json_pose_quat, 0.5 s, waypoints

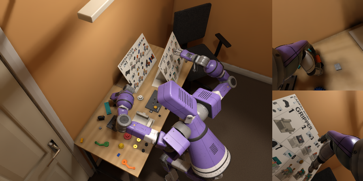R 479 -401 240, 57 -30 -77, 82 29 49, 96, tips 15 -12 123, 21 106 124, 4 106 125, -13 107 122. L 658 137 13, 0 0 -100, -81 -58 0, 16, tips 17 -25 107, 18 -67 107, 6 -45 63, -10 -43 55. Base. Camera -132 691 1495, 41 -40 -82, -72 -70 -2
{"right": {"position": [0.479, -0.401, 0.240], "rotation": [0.334, 0.593, 0.729, 0.066], "gripper": 0.096, "thumb": [0.015, -0.012, 0.123], "index": [0.021, 0.106, 0.124], "middle": [0.004, 0.106, 0.125], "ring": [-0.013, 0.107, 0.122]}, "left": {"position": [0.658, 0.137, 0.013], "rotation": [0.001, -0.889, 0.458, 0.000], "gripper": 0.016, "thumb": [0.017, -0.025, 0.107], "index": [0.018, -0.067, 0.107], "middle": [0.006, -0.045, 0.063], "ring": [-0.010, -0.043, 0.055]}, "base": [0.000, 0.000, 0.000]}

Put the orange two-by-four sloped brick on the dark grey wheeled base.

{"left": {"position": [0.658, 0.137, 0.012], "rotation": [0.000, -0.889, 0.458, 0.001], "gripper": 0.021, "thumb": [0.016, -0.022, 0.107], "index": [0.017, -0.070, 0.108], "ring": [-0.010, -0.044, 0.055]}}
